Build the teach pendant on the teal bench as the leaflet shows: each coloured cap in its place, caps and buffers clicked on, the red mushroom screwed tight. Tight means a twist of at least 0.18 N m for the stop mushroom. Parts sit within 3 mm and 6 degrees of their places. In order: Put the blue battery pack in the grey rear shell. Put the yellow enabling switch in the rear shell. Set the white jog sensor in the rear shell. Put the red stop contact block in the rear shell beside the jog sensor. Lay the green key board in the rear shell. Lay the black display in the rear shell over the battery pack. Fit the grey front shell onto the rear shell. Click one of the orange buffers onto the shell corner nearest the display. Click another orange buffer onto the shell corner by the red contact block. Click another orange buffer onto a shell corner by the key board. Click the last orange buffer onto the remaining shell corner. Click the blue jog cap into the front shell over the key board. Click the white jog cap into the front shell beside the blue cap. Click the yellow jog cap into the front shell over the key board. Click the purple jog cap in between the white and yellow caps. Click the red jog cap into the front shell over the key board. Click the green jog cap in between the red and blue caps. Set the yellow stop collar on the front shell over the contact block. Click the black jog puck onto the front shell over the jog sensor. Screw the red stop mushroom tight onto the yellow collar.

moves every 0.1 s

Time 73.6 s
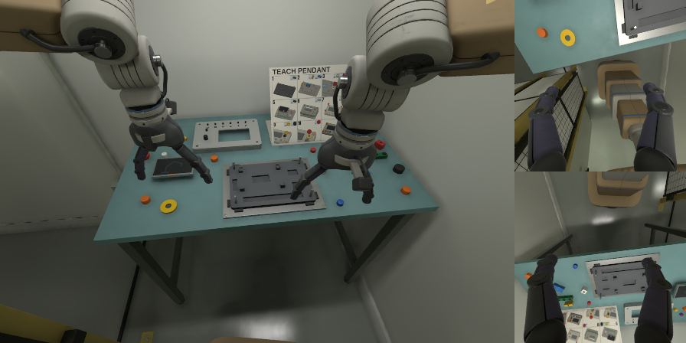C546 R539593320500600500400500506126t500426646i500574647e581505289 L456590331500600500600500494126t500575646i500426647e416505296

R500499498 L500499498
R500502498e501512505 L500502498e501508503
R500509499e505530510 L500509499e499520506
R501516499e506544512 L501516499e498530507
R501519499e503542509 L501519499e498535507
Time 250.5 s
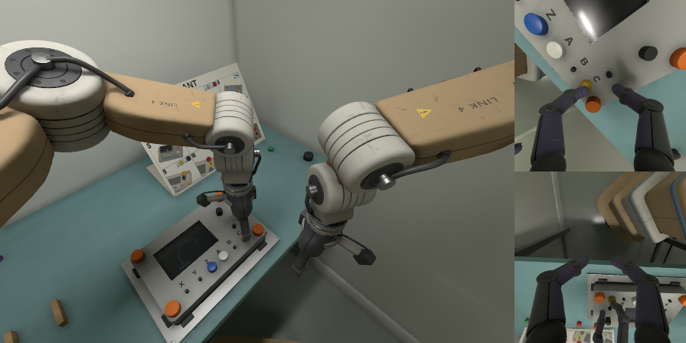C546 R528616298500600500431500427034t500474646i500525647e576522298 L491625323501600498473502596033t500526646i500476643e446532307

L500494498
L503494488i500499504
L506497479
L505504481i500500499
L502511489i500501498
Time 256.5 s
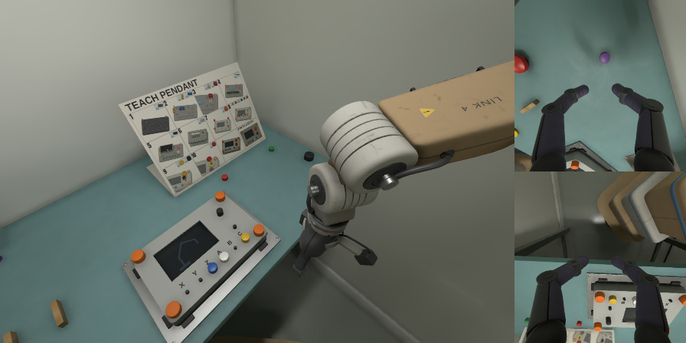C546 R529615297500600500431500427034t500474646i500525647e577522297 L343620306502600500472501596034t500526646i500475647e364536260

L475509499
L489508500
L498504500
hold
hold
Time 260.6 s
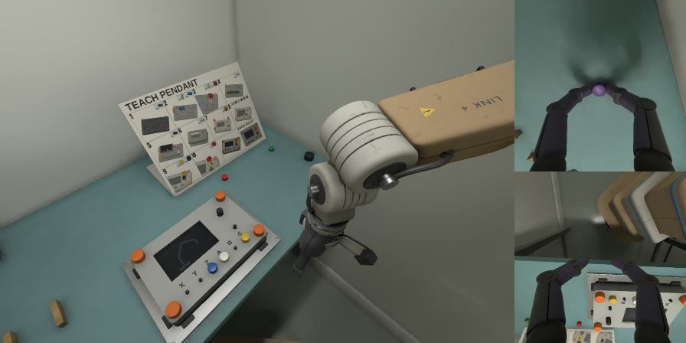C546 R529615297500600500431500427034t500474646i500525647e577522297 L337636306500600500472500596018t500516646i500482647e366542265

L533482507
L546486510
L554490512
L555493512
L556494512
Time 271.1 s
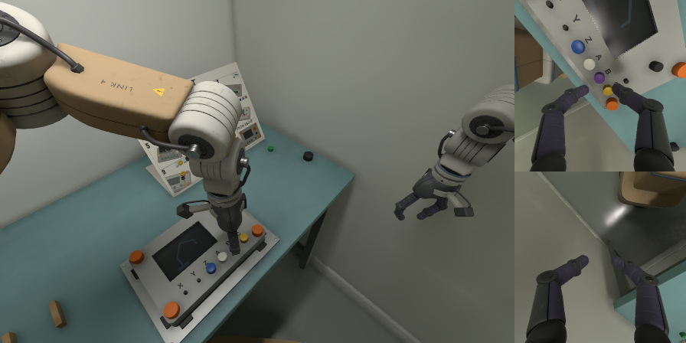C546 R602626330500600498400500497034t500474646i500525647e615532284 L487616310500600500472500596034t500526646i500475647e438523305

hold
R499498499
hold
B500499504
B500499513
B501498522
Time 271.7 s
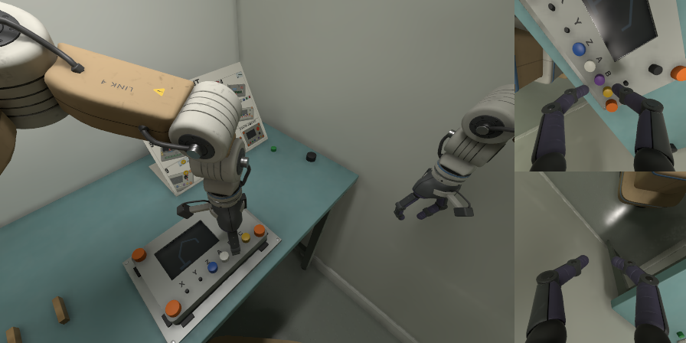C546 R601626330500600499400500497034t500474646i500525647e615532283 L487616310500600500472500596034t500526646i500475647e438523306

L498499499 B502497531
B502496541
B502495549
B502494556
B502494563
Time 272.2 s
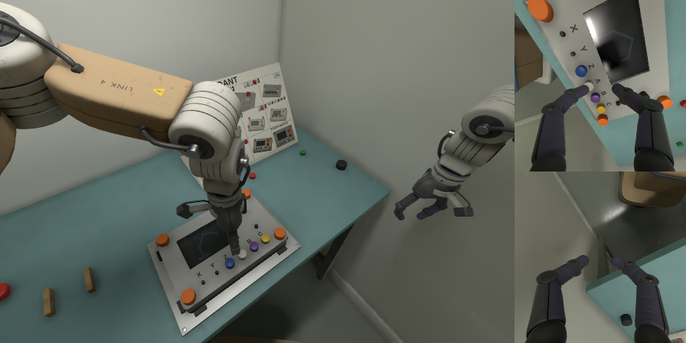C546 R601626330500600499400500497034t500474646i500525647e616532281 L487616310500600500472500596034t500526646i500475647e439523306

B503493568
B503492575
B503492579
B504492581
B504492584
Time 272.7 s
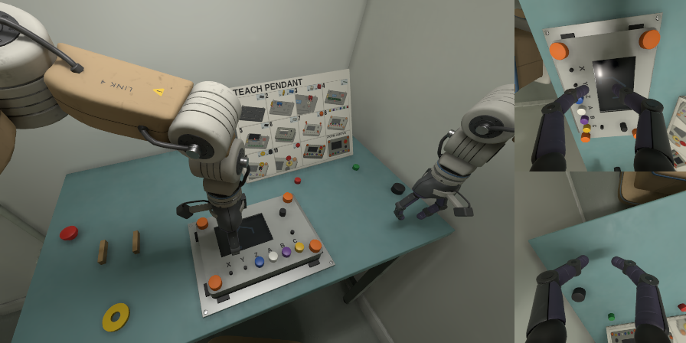C546 R601626330500600499400500497034t500474646i500525647e616532280 L487616310500600500472500596034t500526646i500475647e440523307

B503492583
B503492585
B504492583
B504492580
B503492575
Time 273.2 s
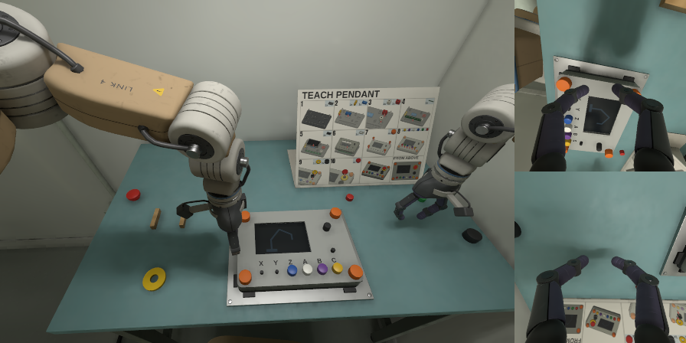C546 R602626330500600498400500497034t500474646i500525647e616532280 L487616310500600500472500596034t500526646i500475647e440523307

B503493571
B503494564
B502494559
B502495551
B502495544
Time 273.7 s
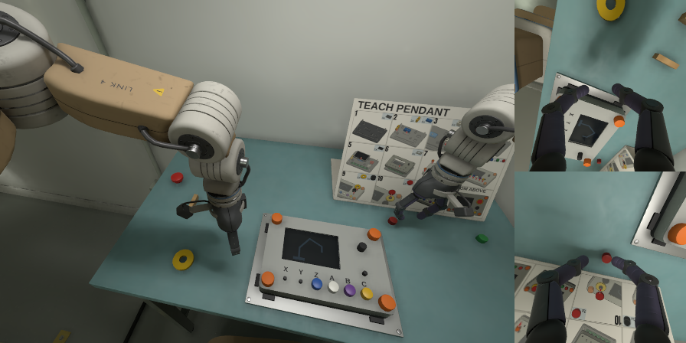C546 R602626330500600499400500497034t500474646i500525647e616532282 L487616310500600500472500596034t500526646i500475647e439523306

B501496534
B501497525
B501499516
B500500507
hold
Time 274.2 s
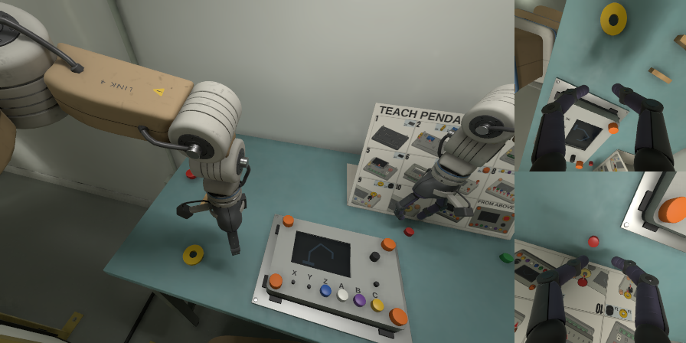C546 R602626330500600499400500497034t500474646i500525647e615532284 L487616310500600500472500596034t500526646i500475647e438523305

hold
hold
hold
hold
R502505495501501500500
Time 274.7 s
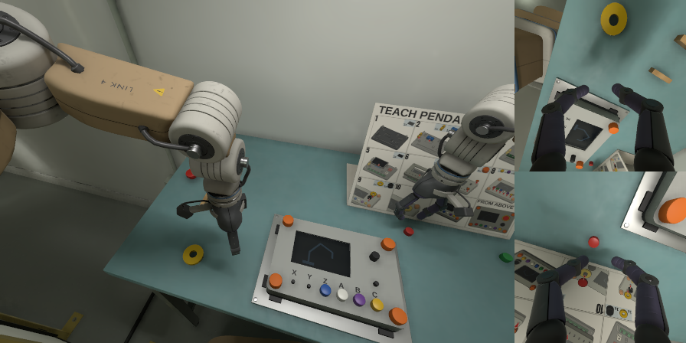C546 R602626330500600499400500497034t500474646i500525647e615532284 L487616310500600500472500596034t500526646i500475647e438523305

R505513492501502500500
R508521491501503500500
R507523492
R504519494501502500500
R502513496
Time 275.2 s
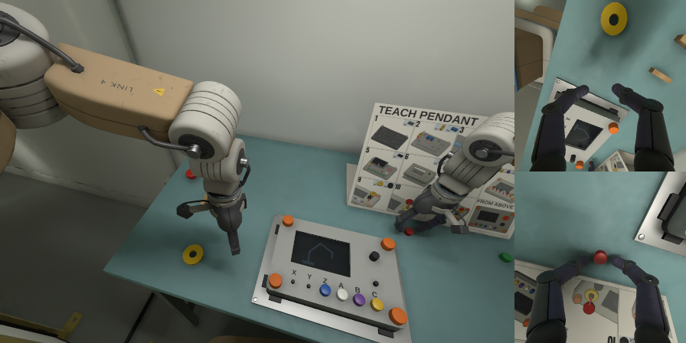C546 R605637327500600500400500501034t500474646i500525647e618538282 L487616310500600500472500596034t500526646i500475647e438523305

R500505498
R499500498
hold
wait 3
R498498499
hold
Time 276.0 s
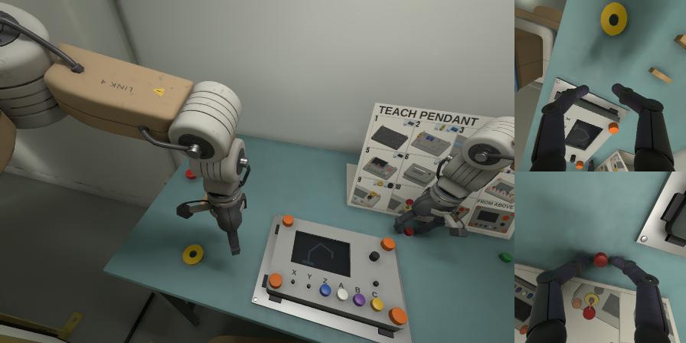C546 R605638327500600500400500501034t500474646i500525647e618539282 L487616310500600500472500596034t500526646i500475647e438523305

R498498499
hold
R499498499
hold
Rt500504500i500495500
hold
Rt500504500i500495500
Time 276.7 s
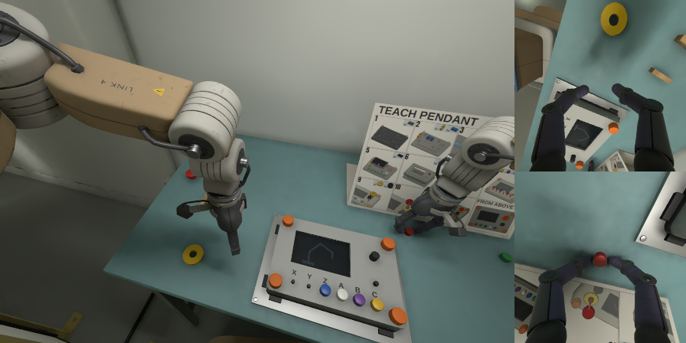C546 R605638327500600500400500501027t500478646i500521647e618539282 L487616310500600500472500596034t500526646i500475647e438523305

R499499499t500504500i500495500
Rt500504500i500495500
Rt500504500i500495500
Rt500504500i500495500
Rt500502499i500496498
R499493499i500495498
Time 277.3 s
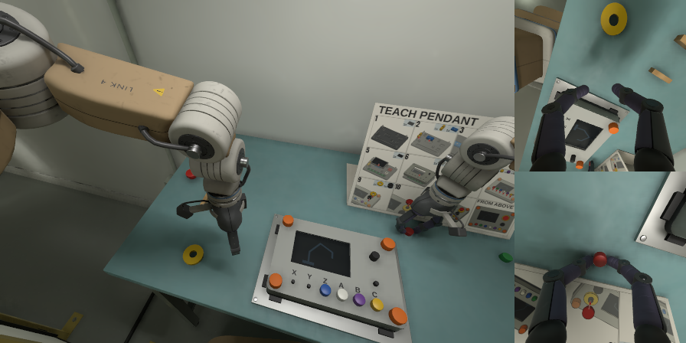C546 R605638327500600500400500501018t500482646i500517647e618539282 L487616310500600500472500596034t500526646i500475647e438523305

R498484498i500496498
R494474496
R488467494
R478466490500495500500
R466469485499487500500e495479501
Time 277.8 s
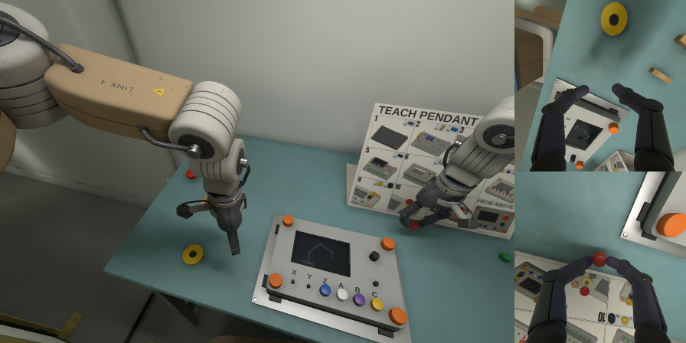C546 R600626325500600501400500498018t500481646i500516646e620532279 L487616310500600500472500596034t500526646i500475647e438523305

R457477481499482500500
R452485479499482500500
R450491478499484500500
R451495479499485500500
R451498479500485500500
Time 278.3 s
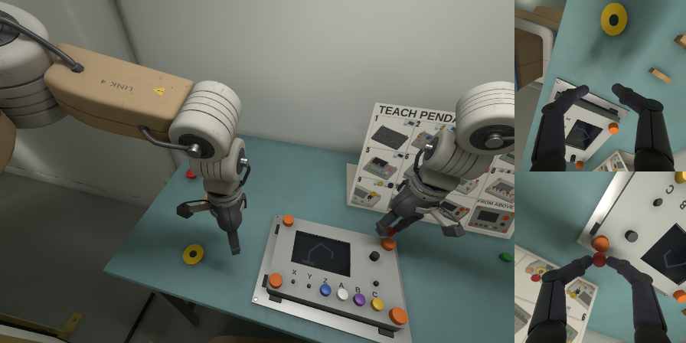C546 R576618315501600500405501469018t500481646i500516646e614526284 L487615310500600500472500596034t500526646i500475647e438523305

R450499478500484501500
R449499477499484501500e469497518
R450499478499484500500
R450499479500484500500
R450499478500484501500
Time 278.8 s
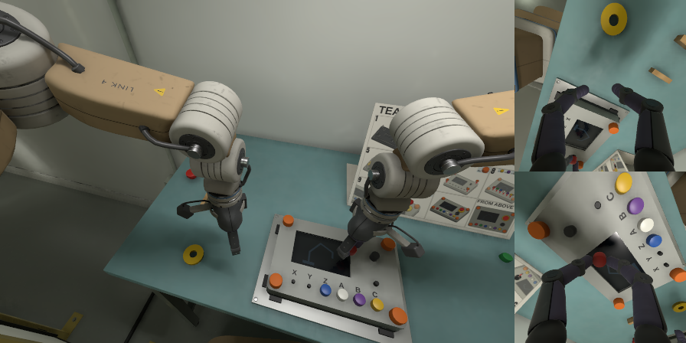C546 R550619303501600501418501442018t500481646i500516646e596525293 L487616310500600500472500596034t500526646i500475647e439523305

R450498478499484501500
R450498478499484500500
R451500479500485500500
R456503480500486500500e455502504
R466505484500489501500e465503501
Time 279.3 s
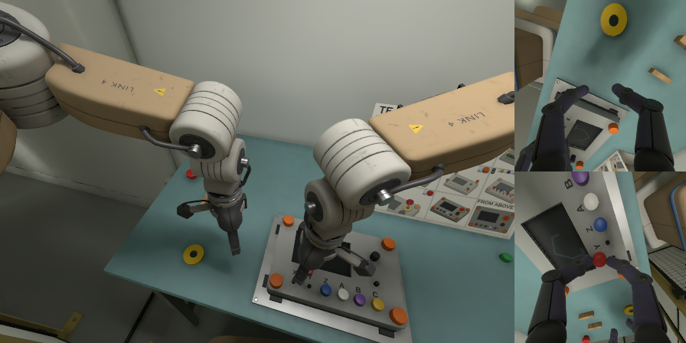C546 R525619293501600500437501422018t500481646i500516646e572526298 L487616310500600500472500596034t500526646i500475647e439523305

R480507491500493501500
R493507496
hold
hold
R500499499
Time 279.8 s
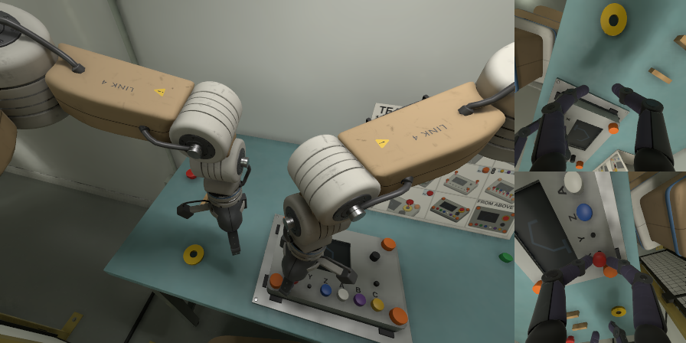C546 R520622290500600500442500418018t500481646i500516646e566528298 L487616310500600500472500596034t500526646i500475647e439523305

hold
R500500498t500506498i500493497
R502503498t500510496i500487495
R502506498t500511496i500485494
R501509499
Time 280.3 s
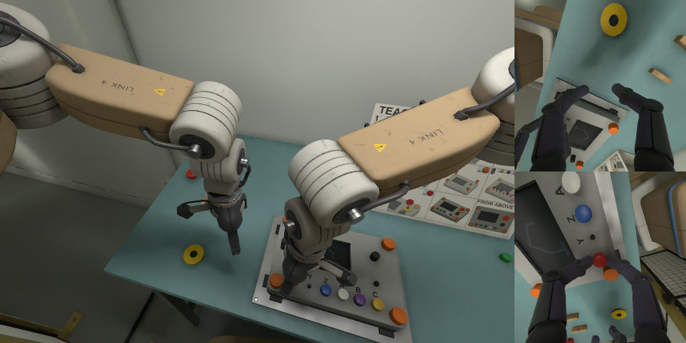C546 R521624290500600500442500418016t500482645i500516646e567529298 L487616310500600500472500596034t500526646i500475647e439523305

R500508499
hold
R500500499
hold
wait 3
R501499499
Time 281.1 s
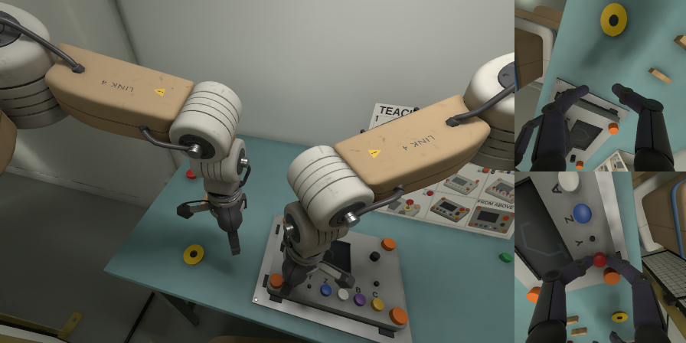C546 R521626290500600500442500418016t500482645i500515646e566531298 L487616310500600500472500596034t500526646i500475647e439523305

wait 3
Rt500505499i500492498
Rt500499500i500499500
R501498499t500498500i500502500
R501497499t500496500i500504500
R501491500t500494500i500508500
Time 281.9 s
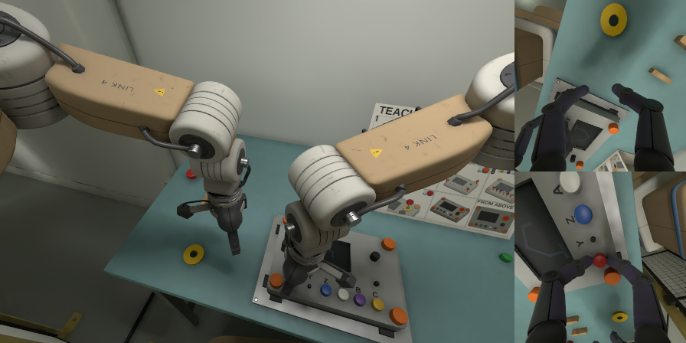C546 R521626290500600500442500418022t500480645i500518647e567531298 L487616310500600500472500596034t500526646i500475647e439523305

R502486502i500508500
R506489509i500505500
R510495516
R508502512
R504507505
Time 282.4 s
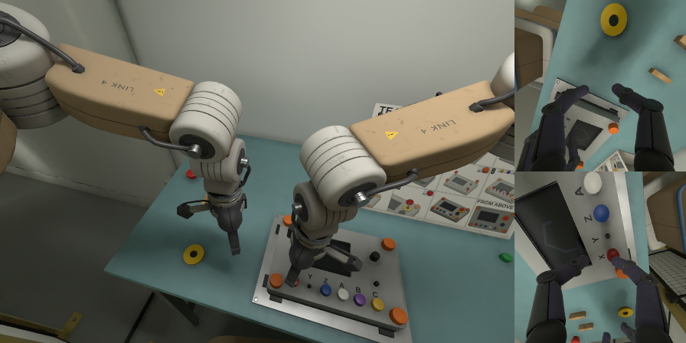C546 R524623296500600500442500418034t500475646i500525647e571528298 L487616310500600500472500596034t500526646i500475647e439523305

R501510500
R501511499
R501510500
R502507501i500502504
R502500501
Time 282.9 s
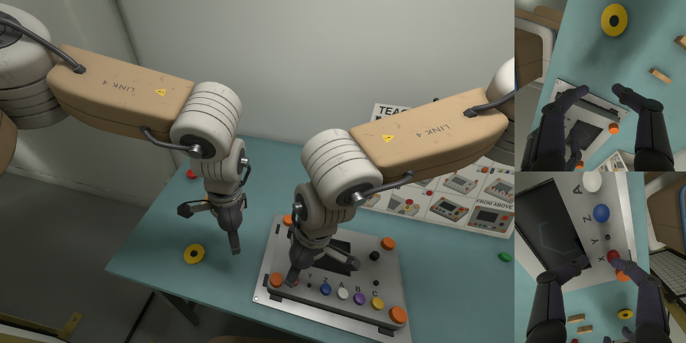C546 R524625296499600499443498418032t500475646i500524643e572530299 L487616310500600500472500596034t500526646i500475647e439524306

R500493498i500503505
R494493489
R489496481i500500501
R491505483i500499499
R496512491i500498499
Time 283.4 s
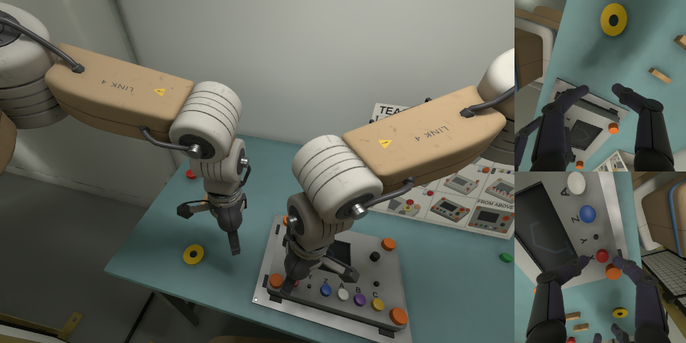C546 R521624291500600500442500418035t500475646i500526648e568530298 L487616310500600500472500596034t500526646i500475647e439523305

R499510497i500499499
hold
hold
hold
Rt500504501i500494500
hold
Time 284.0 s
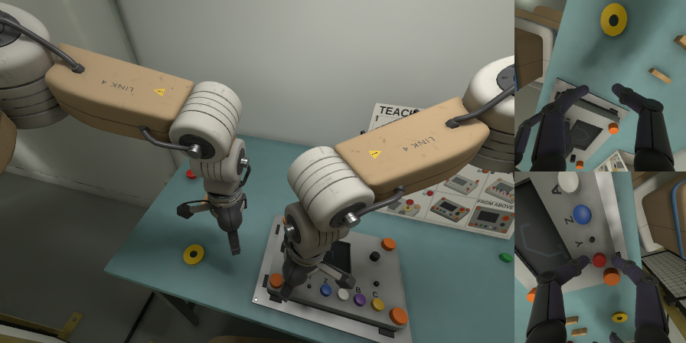C546 R521627290500600500442500418032t500476646i500524647e567532298 L487616310500600500472500596034t500526646i500475647e439523305

Rt500504500i500494500
Rt500506500i500494500
Rt500506500i500494500
Rt500503500i500494500
R500499499t500503499i500496499
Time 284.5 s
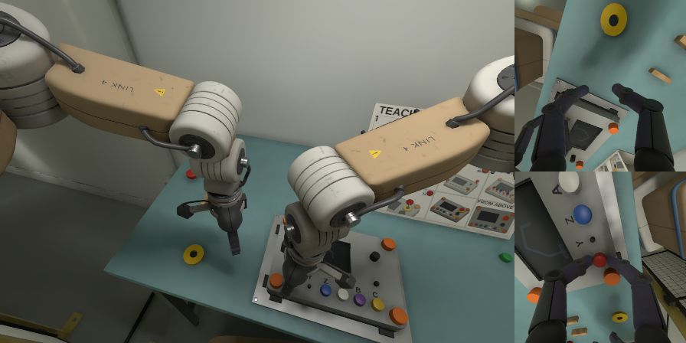C546 R521627290500600500442500418017t500482646i500516647e567532299 L487616310500600500472500596034t500526646i500475647e439523305

Rt500507497i500490496
Rt500511495i500485493
Rt500512495i500483492
R500498499t500512496i500483493
R500496499t500512496
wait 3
Rt500506498i500491497
R500498499t500499500i500499500
Rt500498500i500502500
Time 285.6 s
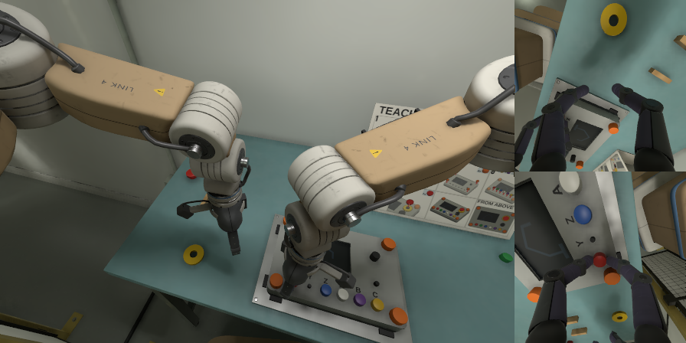C546 R521626290500600500442500418019t500481647i500517647e567532298 L487616310500600500472500596034t500526646i500475647e439523305

R501497499t500496500i500504500
R502489499t500492499i500509499
R507482499t500494499
R522483502500501500500t500497500i500505500e522485497
R538487504500502500500
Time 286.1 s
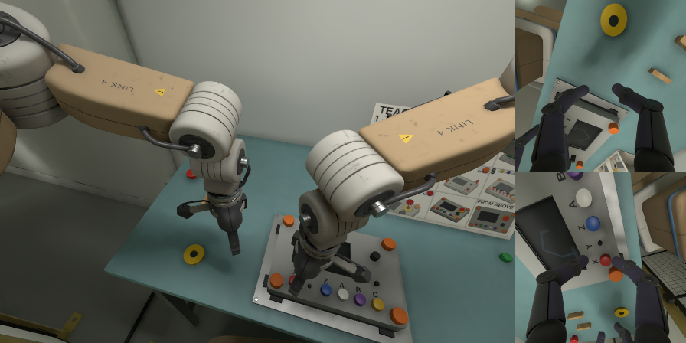C546 R527620291500600500442500419034t500474646i500525647e572527298 L487616310500600500472500596034t500526646i500475647e439523305

R550493505500502500500
R555497506500502500500
R555499506500502499500
R554499505500502499500
R554499505500502499500e550498477
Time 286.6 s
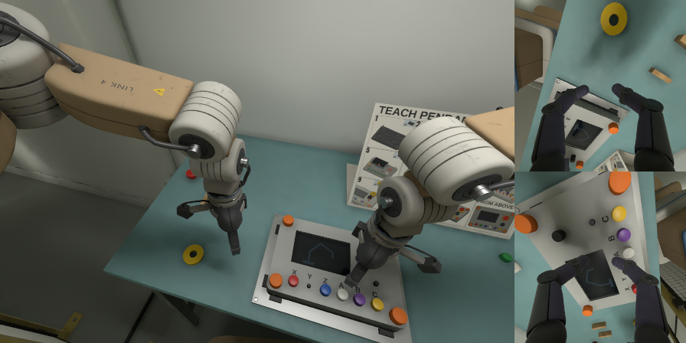C546 R555619295500600500439500421035t500474646i500525647e600525292 L487616310500600500472500596034t500526646i500475647e438523305

R555498506
R555498506500502499500
R554499506
R553499506500502499500
R554498506500503500500
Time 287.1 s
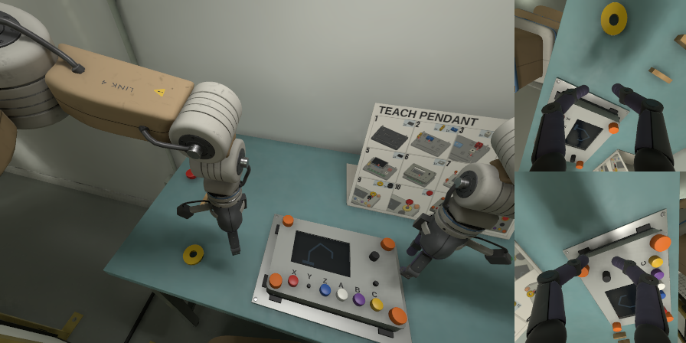C546 R585620299499600500436500423035t500474646i500525647e624527275 L487616310500600500472500596034t500526646i500475647e438523305

R553498506e526503468
R554499506500502499500e520503472
R554498506e516505476
R555498506500502499500e513505479
R554498506501502499500e509502483
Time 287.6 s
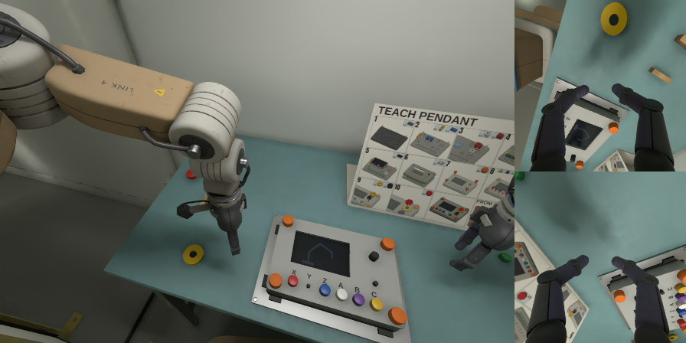C546 R614620303499600500433499426035t500474646i500525647e635529259 L487616310500600500472500596034t500526646i500475647e438523305

R554498507501502499500e506502488
R553498507501502498500
R553498507500502498500
R552498506500502499500
R552498506500502499500
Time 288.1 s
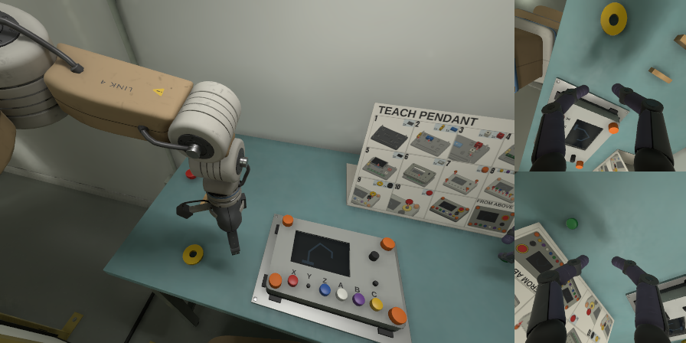C546 R642620306498600500430498428035t500474646i500525647e637531256 L486616310500600500472500596034t500526646i500475647e438523305

R548502506501502498500
R542506506501502498500
R526509504
R509510502
R501506501
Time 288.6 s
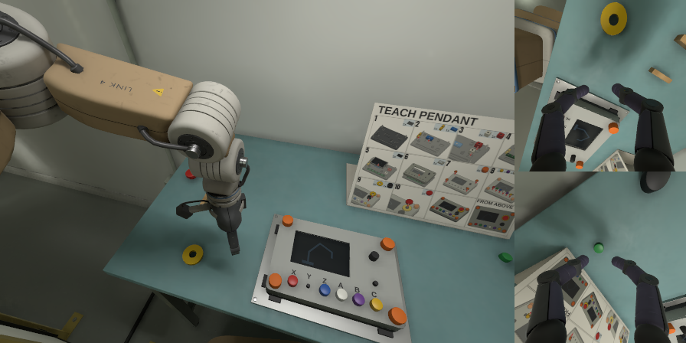C546 R658624308499600500429499430035t500474646i500525647e633534263 L486616310500600500472500596034t500526646i500475647e437523305

hold
hold
hold
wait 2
R497498499
hold
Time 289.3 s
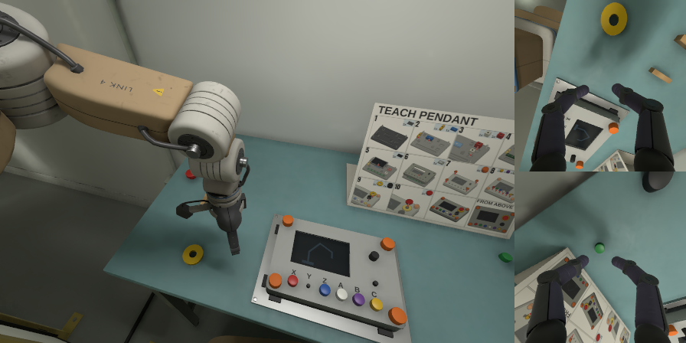C546 R658625309500600500429500430035t500474646i500525647e633534263 L486616310500600500472500596034t500526646i500475647e438523305

R497497499
hold
R498498498
hold
R499503498
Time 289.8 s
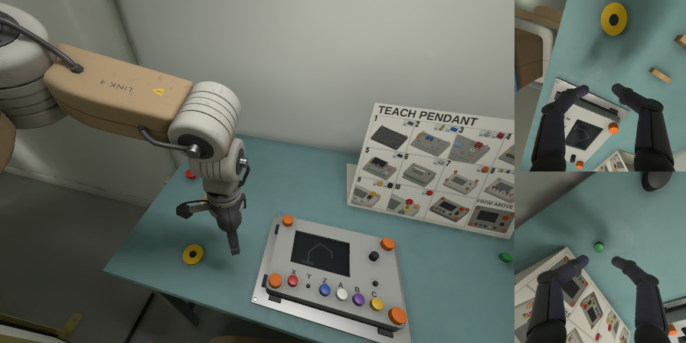C546 R657624309500600500429500430035t500474646i500525647e634534263 L486616310500600500472500596034t500526646i500475647e438523305

R499510499e497514506
R499518499
R500524499
R499523499
R499518499
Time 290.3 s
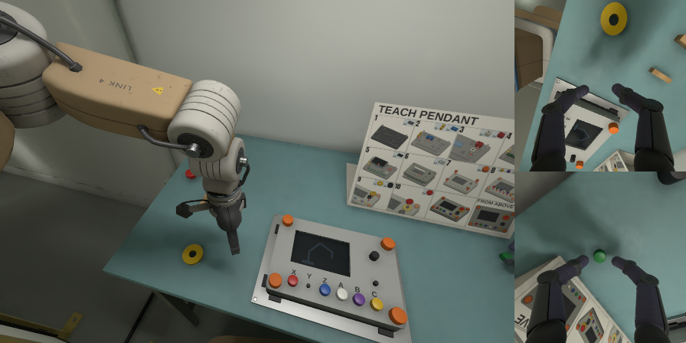C546 R658635309500600500429500430035t500474646i500525647e632541265 L486615310500600500472500596034t500526646i500475647e437523305

R499510499
hold
hold
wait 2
R498499498t500506500i500494500
hold
